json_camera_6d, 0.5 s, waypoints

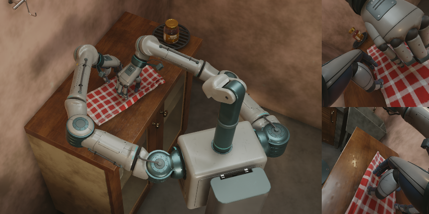R -125 -57 1837, -1 61 79, -75 51 -41, 40, tips 15 20 122, 21 75 123, 4 76 123, -12 76 119, -27 77 107. L -199 -125 1889, -1 61 79, -76 51 -41, 41, tips 15 -20 122, 21 -75 123, 4 -75 123, -13 -75 119, -28 -77 107. Camera 2358, 1 -61 -79
{"right": {"position": [-0.125, -0.057, 1.837], "rotation": [0.656, 0.601, -0.457, -0.755, 0.511, -0.411], "gripper": 0.040, "thumb": [0.015, 0.020, 0.122], "index": [0.021, 0.075, 0.123], "middle": [0.004, 0.076, 0.123], "ring": [-0.012, 0.076, 0.119], "little": [-0.027, 0.077, 0.107]}, "left": {"position": [-0.199, -0.125, 1.889], "rotation": [0.656, 0.603, -0.455, -0.755, 0.513, -0.408], "gripper": 0.041, "thumb": [0.015, -0.020, 0.122], "index": [0.021, -0.075, 0.123], "middle": [0.004, -0.075, 0.123], "ring": [-0.013, -0.075, 0.119], "little": [-0.028, -0.077, 0.107]}}

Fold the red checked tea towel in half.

{"right": {"position": [-0.123, -0.041, 1.856], "rotation": [0.656, 0.601, -0.458, -0.755, 0.511, -0.411], "gripper": 0.040, "thumb": [0.015, 0.020, 0.122], "index": [0.021, 0.075, 0.123], "middle": [0.004, 0.075, 0.123], "ring": [-0.012, 0.076, 0.119], "little": [-0.027, 0.077, 0.107]}, "left": {"position": [-0.200, -0.112, 1.910], "rotation": [0.656, 0.602, -0.456, -0.755, 0.513, -0.408], "gripper": 0.041, "thumb": [0.015, -0.020, 0.122], "index": [0.021, -0.075, 0.123], "middle": [0.004, -0.075, 0.123], "ring": [-0.013, -0.076, 0.119], "little": [-0.027, -0.077, 0.107]}}
